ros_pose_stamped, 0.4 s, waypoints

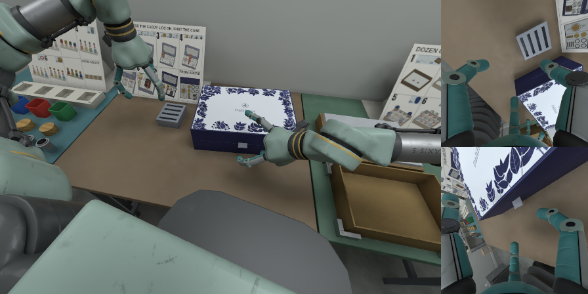R 413 58 115, 29 65 -71, -64 -41 -64, 117, tips 0 -99 138, 43 25 147, -44 26 147. L 436 403 209, 8 2 -100, 96 27 8, 96, tips 0 57 146, 48 -28 146, -48 -28 146. Base. Head 22 52. Camera 95 29 519, 56 23 -80, 37 -93 0
right_pose: {position: {x: 0.4129, y: 0.0584, z: 0.1151}, orientation: {x: -0.841, y: 0.382, z: 0.002, w: 0.384}}
right_gripper: {position: 0.1172}
right_thumb: {thumb_x: 0.0000, thumb_y: -0.0986, thumb_z: 0.1385}
right_index: {index_x: 0.0433, index_y: 0.0254, index_z: 0.1471}
right_middle: {middle_x: -0.0441, middle_y: 0.0256, middle_z: 0.1469}
left_pose: {position: {x: 0.4364, y: 0.4027, z: 0.2086}, orientation: {x: 0.603, y: 0.796, z: 0.032, w: 0.026}}
left_gripper: {position: 0.0965}
left_thumb: {thumb_x: 0.0000, thumb_y: 0.0567, thumb_z: 0.1464}
left_index: {index_x: 0.0484, index_y: -0.0280, index_z: 0.1465}
left_middle: {middle_x: -0.0485, middle_y: -0.0280, middle_z: 0.1464}
base: {forward: 0.0000, left: 0.0000, turn_left: 0.000}
head: {pan: 0.380, tilt: 0.915}

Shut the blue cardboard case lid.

right_pose: {position: {x: 0.4117, y: -0.0096, z: 0.1582}, orientation: {x: -0.837, y: 0.406, z: -0.022, w: 0.366}}
right_gripper: {position: 0.1165}
right_thumb: {thumb_x: 0.0000, thumb_y: -0.0977, thumb_z: 0.1388}
right_index: {index_x: 0.0435, index_y: 0.0254, index_z: 0.1470}
right_middle: {middle_x: -0.0438, middle_y: 0.0256, middle_z: 0.1469}
left_pose: {position: {x: 0.4318, y: 0.4080, z: 0.2171}, orientation: {x: 0.604, y: 0.796, z: 0.033, w: 0.025}}
left_gripper: {position: 0.1000}
left_thumb: {thumb_x: 0.0000, thumb_y: 0.0579, thumb_z: 0.1462}
left_index: {index_x: 0.0501, index_y: -0.0292, index_z: 0.1462}
left_middle: {middle_x: -0.0502, middle_y: -0.0290, middle_z: 0.1461}
base: {forward: 0.0001, left: 0.0000, turn_left: 0.000}
head: {pan: 0.382, tilt: 0.914}
